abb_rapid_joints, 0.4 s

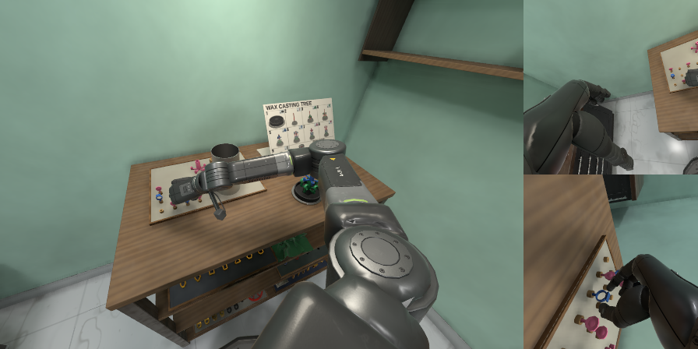R joints 80 61 -90 112 43 -37 -8, 558 -229 50, 59 -26 -77, 41 91 0, 12, tips 15 28 124, 15 66 125, 6 44 74, -10 40 66, -21 39 60. L joints 139 20 -66 88 97 -116 71, 367 50 510, 0 1 -100, -100 0 0, 96, tips 15 12 123, 21 -106 124, 4 -106 125, -13 -107 122, -28 -104 102. Torso joints 250. Head -49 37. Camera 97 -68 530, 48 -60 -64, -75 -66 6
T_ROB_R: MoveAbsJ [79.8,60.6,-89.7,111.6,42.7,-37.3,-7.6], vmax, fine, tool0;
T_ROB_R: g_MoveTo 11.5;
T_ROB_R: Set_thumb [15.0,28.2,124.0];
T_ROB_R: Set_index [15.3,65.7,125.4];
T_ROB_R: Set_middle [6.5,43.8,74.3];
T_ROB_R: Set_ring [-9.5,40.0,66.4];
T_ROB_R: Set_little [-21.1,38.6,59.8];
T_ROB_L: MoveAbsJ [139.2,19.7,-66.5,87.8,96.8,-116.3,71.0], vmax, fine, tool0;
T_ROB_L: g_MoveTo 96.0;
T_ROB_L: Set_thumb [15.3,12.0,123.1];
T_ROB_L: Set_index [21.1,-105.7,124.2];
T_ROB_L: Set_middle [4.0,-106.2,125.3];
T_ROB_L: Set_ring [-12.5,-106.9,121.5];
T_ROB_L: Set_little [-28.1,-104.4,102.2];
Set_torso [250.4];
Set_head [-48.9,36.6];

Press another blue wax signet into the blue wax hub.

T_ROB_R: MoveAbsJ [79.8,60.6,-89.7,111.6,42.7,-37.2,-7.7], vmax, fine, tool0;
T_ROB_R: g_MoveTo 4.4;
T_ROB_R: Set_thumb [15.0,32.2,124.0];
T_ROB_R: Set_index [15.8,59.2,125.5];
T_ROB_R: Set_middle [6.4,43.9,74.5];
T_ROB_R: Set_little [-21.0,38.6,59.9];
